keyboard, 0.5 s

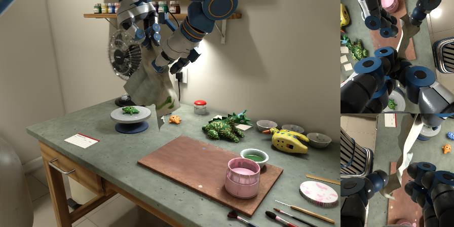R -10 136 675, -49 73 48, 63 -9 77, 22, tips 0 -24 116, 15 22 117, -15 22 117. L -61 80 734, 39 91 -16, -74 21 -64, 0, tips 0 4 116, 16 -9 120, -17 -8 120. Camera 491, 0 37 93, 100 1 0

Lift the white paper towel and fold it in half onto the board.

R> d6 r10 s6 z18 thumb 0 -10 0 index 0 10 1 middle 0 10 0
